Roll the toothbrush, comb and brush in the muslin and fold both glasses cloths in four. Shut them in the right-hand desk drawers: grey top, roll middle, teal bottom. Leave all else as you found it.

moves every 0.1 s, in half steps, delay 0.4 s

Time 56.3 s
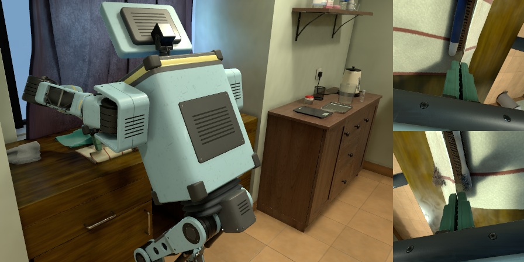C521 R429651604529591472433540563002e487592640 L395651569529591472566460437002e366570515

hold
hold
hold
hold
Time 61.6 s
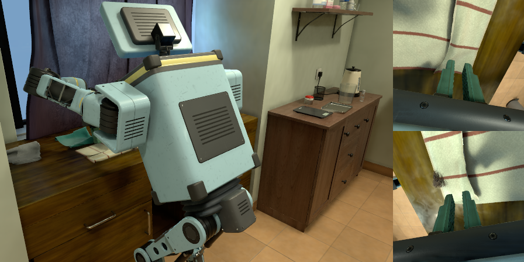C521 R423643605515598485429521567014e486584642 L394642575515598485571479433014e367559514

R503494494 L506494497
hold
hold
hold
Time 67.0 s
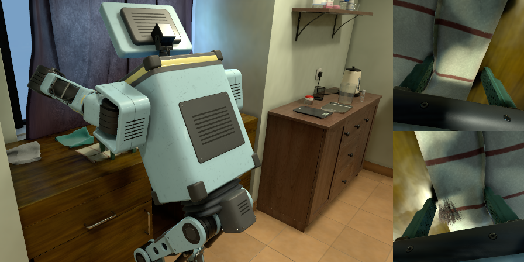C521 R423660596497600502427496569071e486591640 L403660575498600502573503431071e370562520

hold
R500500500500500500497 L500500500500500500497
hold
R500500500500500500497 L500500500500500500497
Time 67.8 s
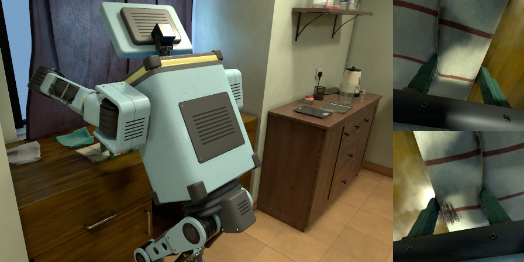C521 R423660596497600502427496569059e486591640 L403660575498600502573503431059e370562520

hold
R500500500500500500497 L500500500500500500497
hold
R500500500500500500497 L500500500500500500497
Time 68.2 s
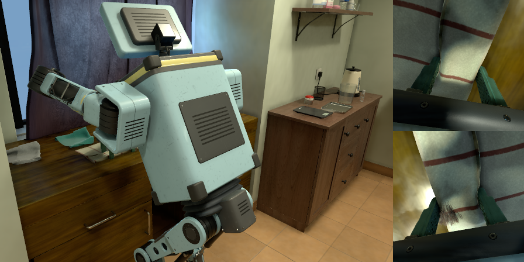C521 R423660596497600502427496569053e486591640 L403660575498600502573503431053e370562520

hold
R500500500500500500497 L500500500500500500497
hold
R500500500500500500497 L500500500500500500497
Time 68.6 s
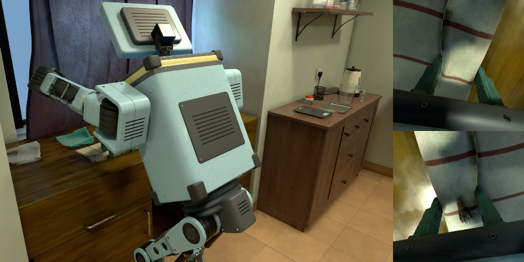C521 R423660596497600502427496569047e486591640 L403660575498600502573503431047e370562520

hold
R500500500500500500497 L500500500500500500497
hold
hold
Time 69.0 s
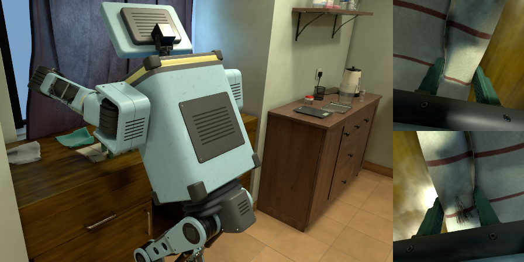C521 R423660596497600502427496569042e486591640 L403660575498600502573503431042e370562520

hold
R504498498491500489500 L502496498491500491500
R506494497480500478500 L504492496480500480500
R507490495474500474500 L504490496474498474497e496522500
R507488493474500472500 L505490494474498472500e499526506
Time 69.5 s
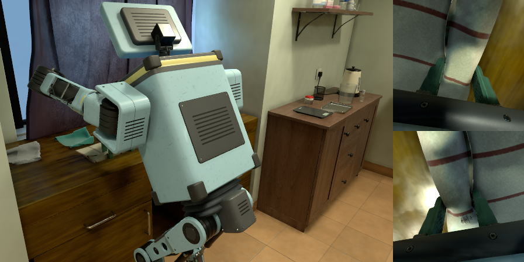C521 R423660596497600502428496569041e486591640 L403660575498600502572503431042e370562520

R505488492474498472500 L507488495474500474500
R505488492474498474500 L507490493474500474500
R505488494474500474500 L507490495476500474500
R507490493474500474500 L507492495474498474500
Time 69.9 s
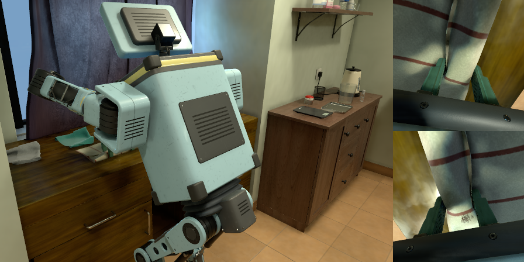C521 R424659595512599488429517568041e484592639 L404658574512598488572483432039e369566520

R507490493474500474500e479510482 L507492495474498474500
R507492493474500474500 L507492495476500472500
R505492492474500474500 L508492495476500472500e518534526
R505494492474500474500 L508492495474498474500
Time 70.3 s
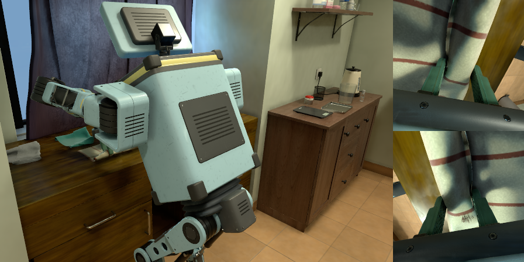C521 R426656594531590470435544562041e479595635 L405656573531590470565457438039e370574523

R507494495474500474500 L508494497474500474500
R507494493474500474500e471514467 L508496495474500474500
R507494493474500474500e469508465 L507496495474500474500
R505496494478500476500e469508463 L507496495478498476500
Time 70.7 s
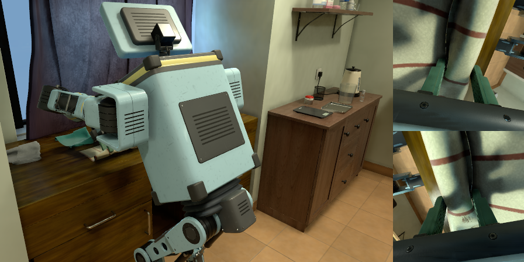C521 R427654592550572452447569550041e474599630 L407654571550572453552431450039e374582528

R502498496485500485500 L504498496485498485500
hold
hold
L502500500
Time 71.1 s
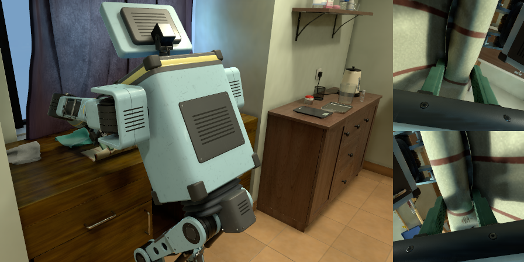C521 R429653591561554442461584537041e468602622 L408653570561554442539416463039e380592533

hold
R500500500 L500500500500500500510
L502498500
L502494498
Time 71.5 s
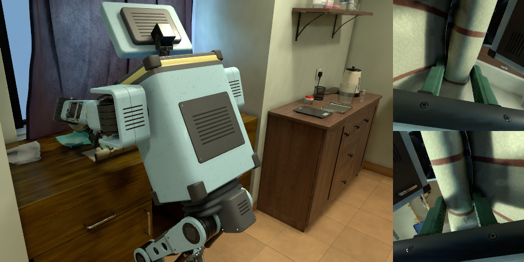C521 R429653591563549440465587533041e467602621 L408652570564548440535413467039e381593534

hold
hold
R500500500500500500497
hold
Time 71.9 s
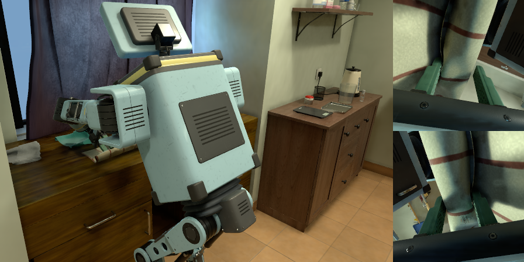C521 R429653591563549439464587533040e467602621 L409652570564548440535412467049e380593533

R500500500500500500497
hold
R500502500500500500497
hold
